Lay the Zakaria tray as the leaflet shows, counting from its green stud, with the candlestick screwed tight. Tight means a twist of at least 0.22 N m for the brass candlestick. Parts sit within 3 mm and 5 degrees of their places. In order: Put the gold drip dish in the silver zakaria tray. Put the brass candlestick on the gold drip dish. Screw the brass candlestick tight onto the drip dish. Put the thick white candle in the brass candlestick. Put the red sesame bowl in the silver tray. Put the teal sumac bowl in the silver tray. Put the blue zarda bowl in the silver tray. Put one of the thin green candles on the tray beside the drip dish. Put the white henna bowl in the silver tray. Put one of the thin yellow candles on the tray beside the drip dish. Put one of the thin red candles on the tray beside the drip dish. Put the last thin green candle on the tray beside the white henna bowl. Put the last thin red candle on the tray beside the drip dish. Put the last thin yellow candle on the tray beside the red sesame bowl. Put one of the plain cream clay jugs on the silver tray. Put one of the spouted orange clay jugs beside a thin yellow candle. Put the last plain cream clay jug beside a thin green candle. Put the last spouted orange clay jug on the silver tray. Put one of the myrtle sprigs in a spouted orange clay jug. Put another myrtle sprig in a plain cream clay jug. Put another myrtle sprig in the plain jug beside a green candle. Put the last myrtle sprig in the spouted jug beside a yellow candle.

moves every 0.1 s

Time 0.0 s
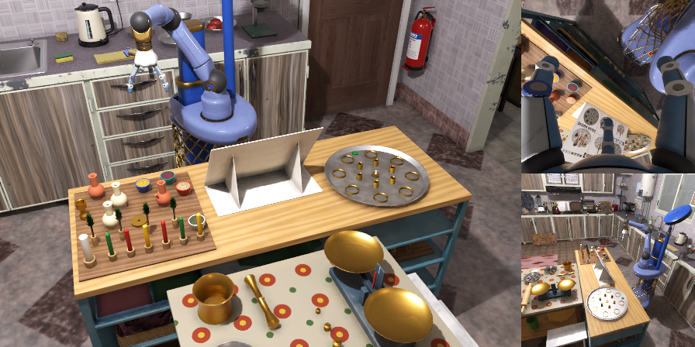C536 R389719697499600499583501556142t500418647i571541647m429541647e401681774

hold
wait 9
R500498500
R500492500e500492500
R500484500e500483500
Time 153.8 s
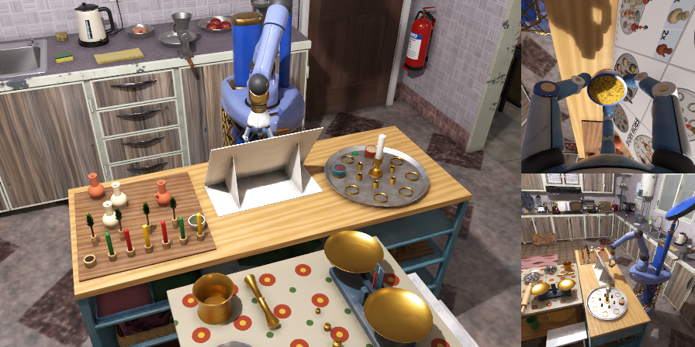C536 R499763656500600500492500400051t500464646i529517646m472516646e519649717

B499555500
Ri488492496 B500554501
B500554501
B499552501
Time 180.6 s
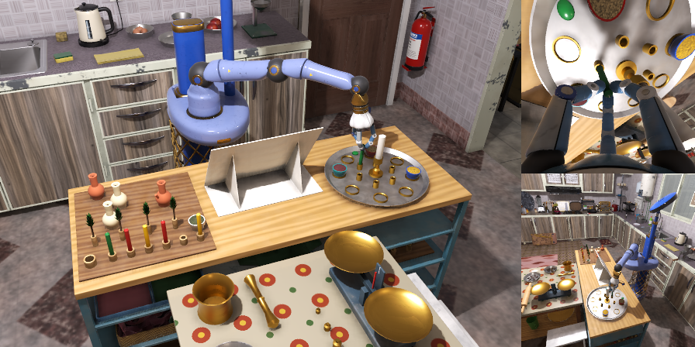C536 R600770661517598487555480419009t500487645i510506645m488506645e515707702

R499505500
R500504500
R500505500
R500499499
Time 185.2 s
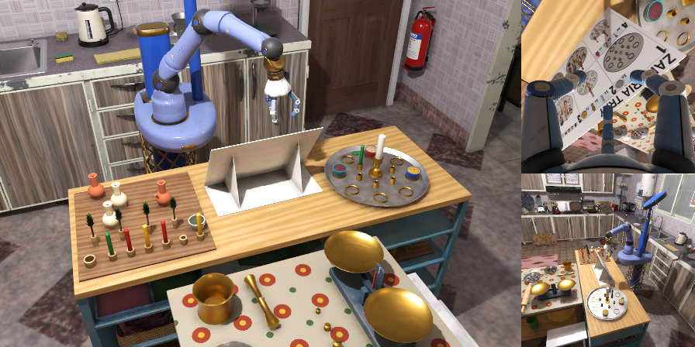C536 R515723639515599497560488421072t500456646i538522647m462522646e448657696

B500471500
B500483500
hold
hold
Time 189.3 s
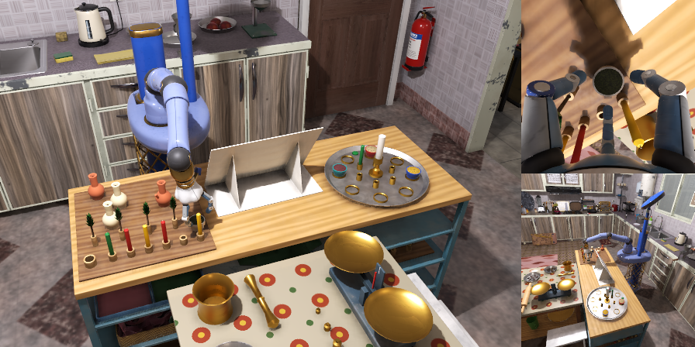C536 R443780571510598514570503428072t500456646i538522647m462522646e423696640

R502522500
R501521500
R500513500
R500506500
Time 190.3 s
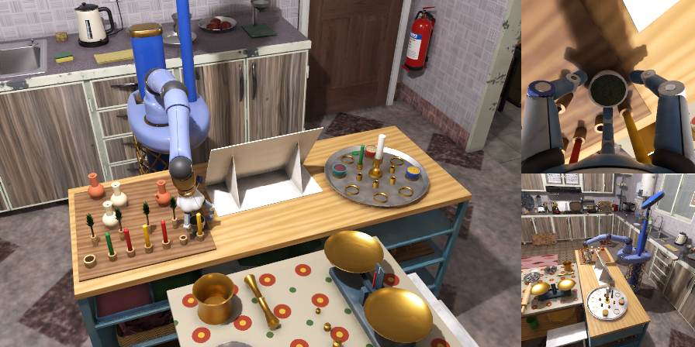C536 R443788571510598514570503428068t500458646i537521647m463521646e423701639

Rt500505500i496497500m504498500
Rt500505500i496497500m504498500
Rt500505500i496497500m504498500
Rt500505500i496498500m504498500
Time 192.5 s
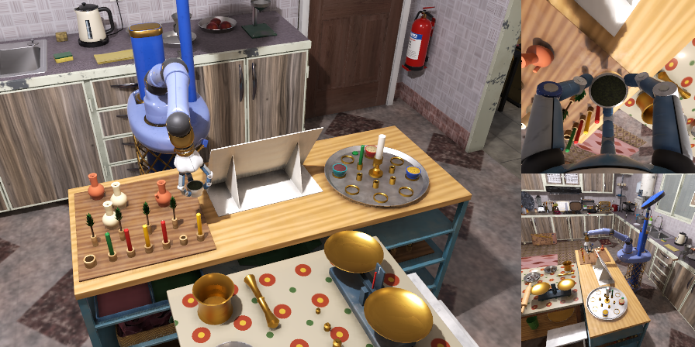C536 R445749573510599509546503411052t500467647i529517646m470517646e424682648

R507457509500517501500
R510459512499518501500
R513460515499518501500i487492496m515493496
R515461518500517501500
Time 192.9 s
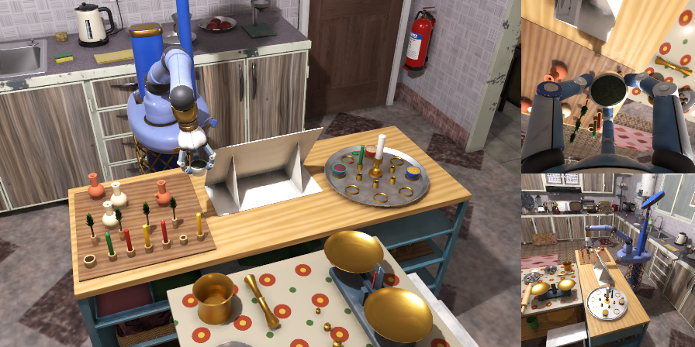C536 R449731578511599505520503402052t500467647i529517646m470517646e425674654

R516463520500517501500
R517467521500517501500
R518470521500516501500
R516477518500513500500
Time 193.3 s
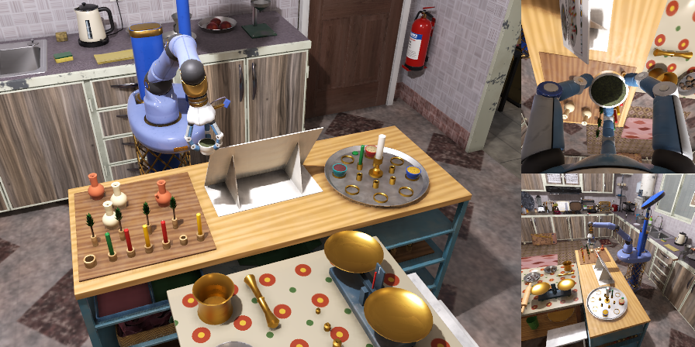C536 R457716586510599502495502400052t500467647i530517646m471517647e428667663

R512484514500509500500
R507491508500505500500i486493496
R502497503
hold
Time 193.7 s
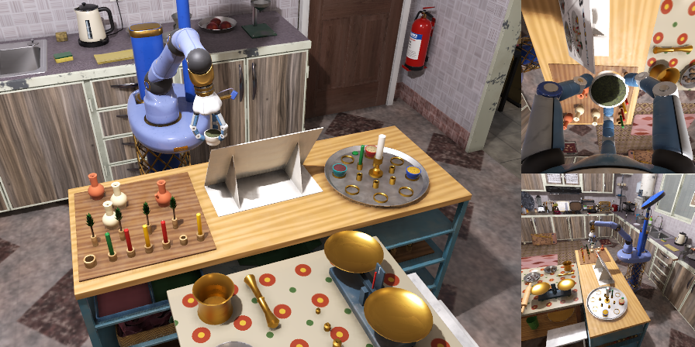C536 R460712590510599501486502401052t500467646i530517646m471518647e429665666

hold
hold
B500502500
B500506500
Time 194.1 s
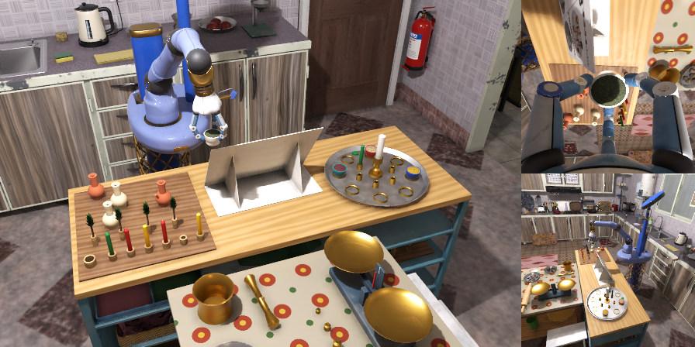C536 R460712590510599501486502401052t500467646i530517646m471518647e429665666

B500511500
B500516500
B500520500
Ri485494496m514492495 B500524501
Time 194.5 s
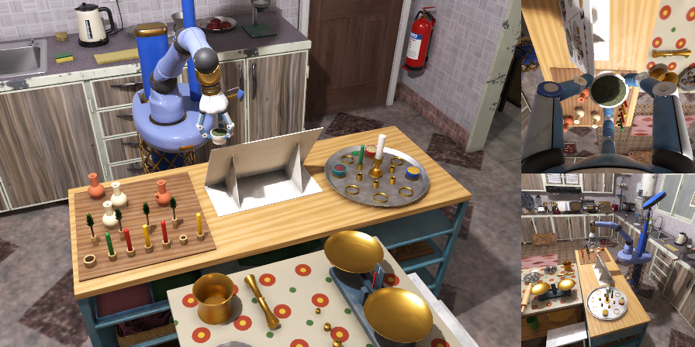C536 R466712592510599501486502401052t500467646i530517646m471518647e435665668

B500528501
B500532500
B500536500
B500540501
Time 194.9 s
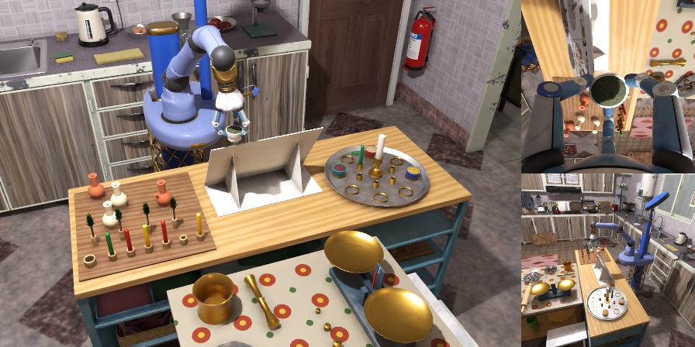C536 R479712597510599501486502401052t500467646i529518646m470517647e448665673

B500542501
B499546500
B499548500
B500551501
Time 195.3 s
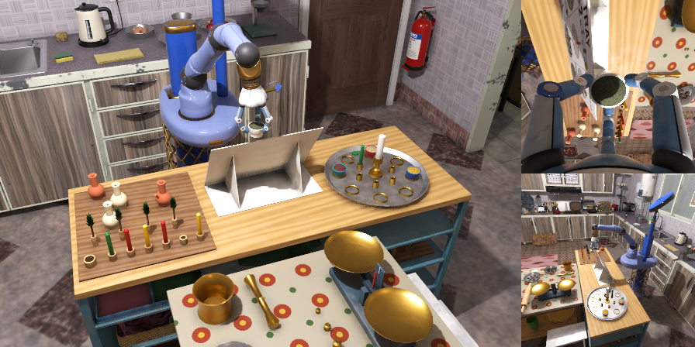C536 R498712604510599501486502401052t500467646i529518646m470517647e467665680

B500551501
B500553501
B500555501
B500555501
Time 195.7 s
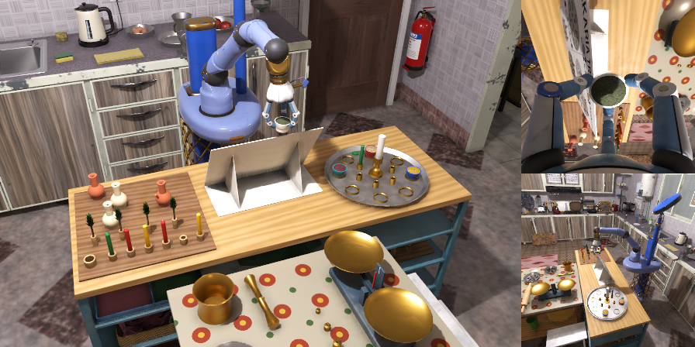C536 R520712612510599501487502401052t500467646i529518646m470517647e489665687

Ri486493496m515493495 B500556500
B500557500
B500556501
B499555501
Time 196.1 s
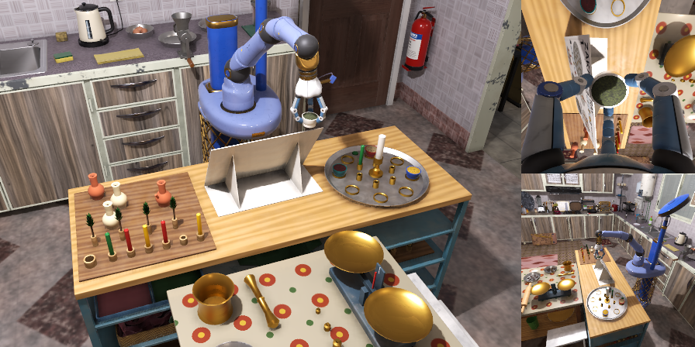C536 R544712620510599501487502401052t500467646i529518647m471518647e512665695

B499554501
B500552501
B500551500
R501500500 B500547500
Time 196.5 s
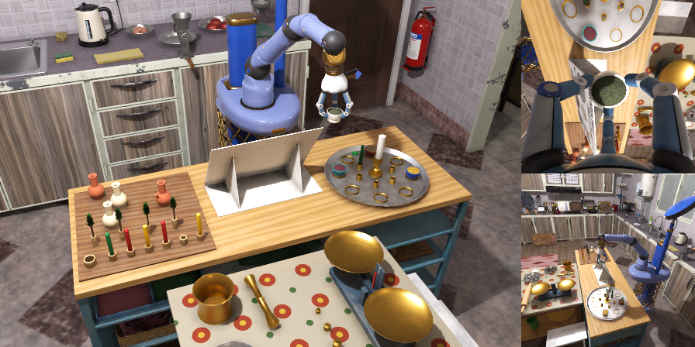C536 R566712628510599501487502401052t500467646i529518647m471518647e533665703

B500545501
B500542501
B500539500
B500536500
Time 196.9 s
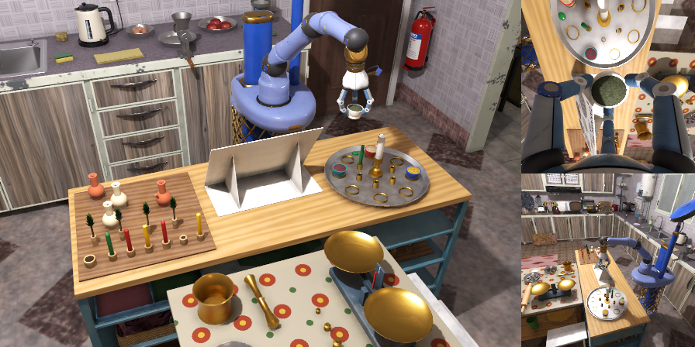C536 R583712634510599501487502401052t500467646i529518647m471518647e551665710

B500532501
B500528501
B500524500
B500520500
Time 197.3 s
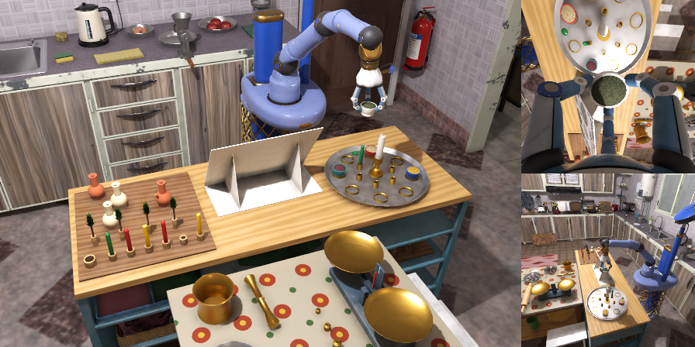C536 R595712638510599501487502401052t500467646i529518647m471518647e563665714

B500515500
B500511500
B500506500
hold
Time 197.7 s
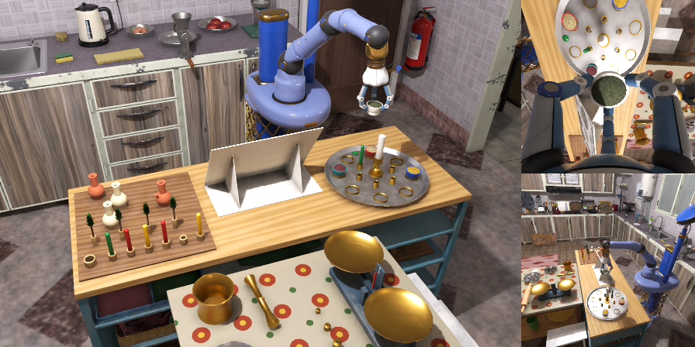C536 R600712640510599501487502401052t500467646i529518647m471518647e567665716

hold
hold
hold
R502504496500503500500
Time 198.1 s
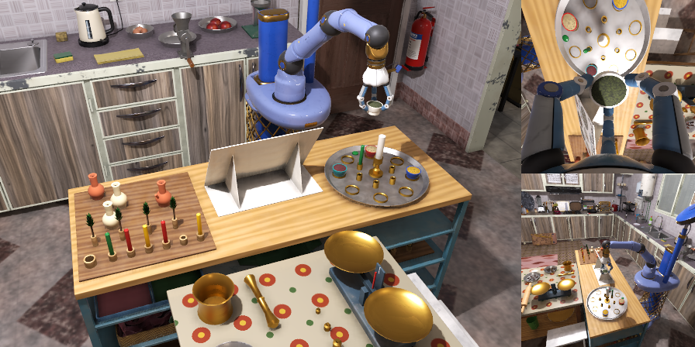C536 R600712640510599501487502401052t500467646i529518647m471518647e567665716

R504510491500506500500
R507518485499509500500
R509525480499512500500m515494495
R511530475499516500500
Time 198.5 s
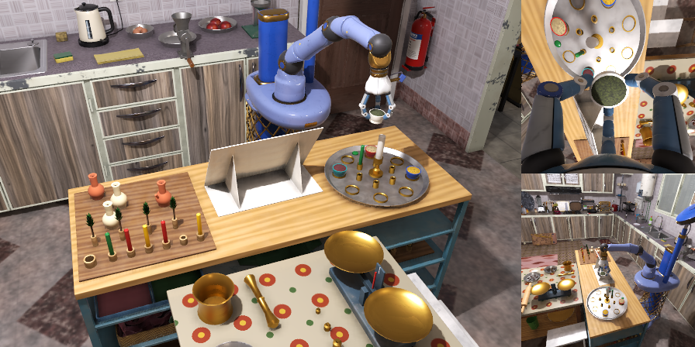C536 R602720634510600499474502403052t500467646i529518647m471518647e570671711

R512535472499518499500
R510541477499519499500
R508544484498519499500
R507546487498519499500
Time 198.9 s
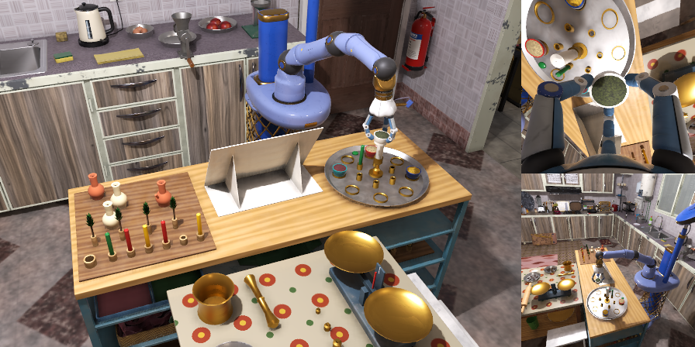C536 R607737624510599495449501414052t500468646i530518647m471518647e573681704

R506546488498519499500
R505547487498519498500
R505546488498519498500
R506546488498519498500
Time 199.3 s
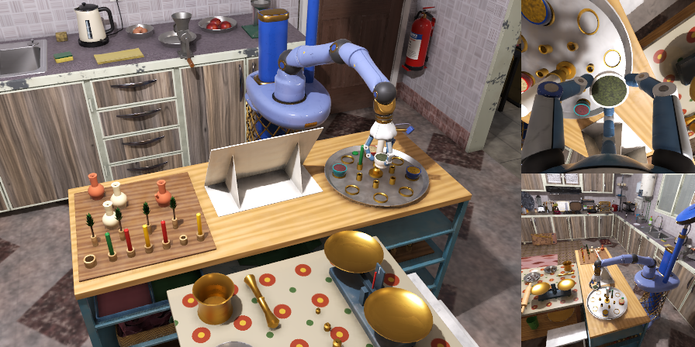C536 R609758619509599491427501432052t500468646i530518647m471518647e577689702

R506546488498519498500
R505545489498518498500
R504543491498517497500
R503535494499511498500i485493495m515492494
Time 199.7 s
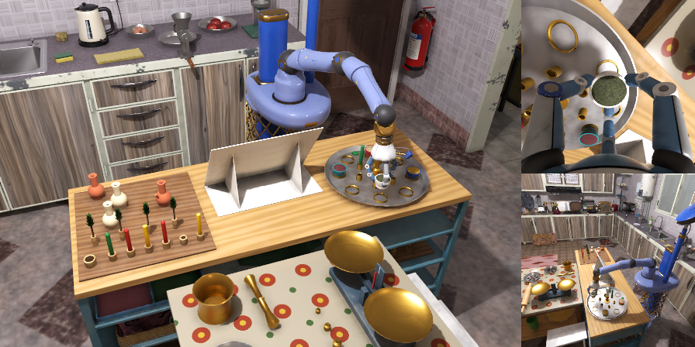C536 R611777614509599487411502454052t500468646i530518647m471518647e580700698

R502527496499506499500
R501516498e504510500
R500507500e504504501
hold
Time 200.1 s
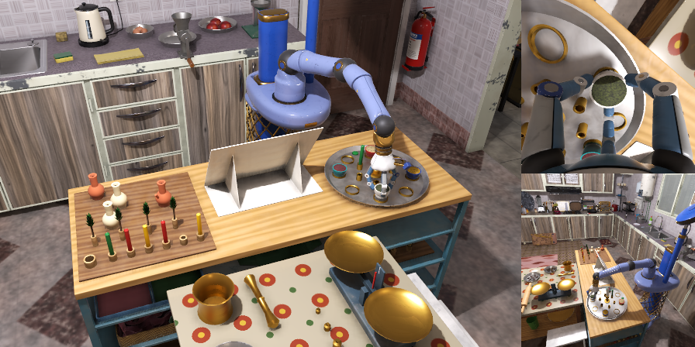C536 R612786613509599486409503459051t500468646i530518647m471518646e581705698

R500501500
R500500500
hold
hold
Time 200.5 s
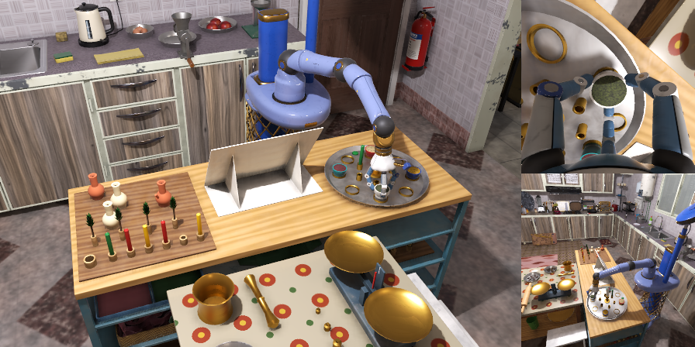C536 R612786613509598485409503459051t500468646i530518647m471518646e581705698

hold
R500500500
R500502501501500501500
R500502501
R500501500i485494495m514493495
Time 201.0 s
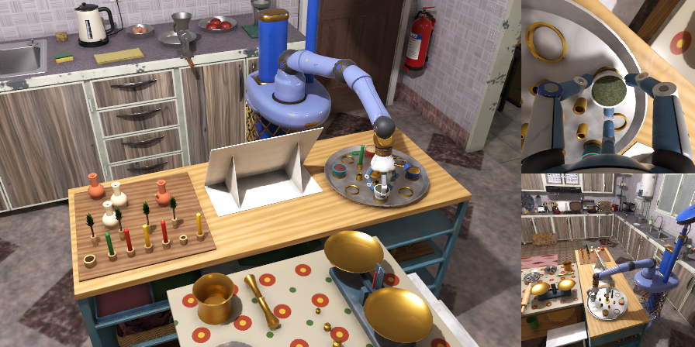C536 R612787613509599486409502459051t500468646i530518647m471518646e581706697

R500502500
R500504500
R500505500
R500504500
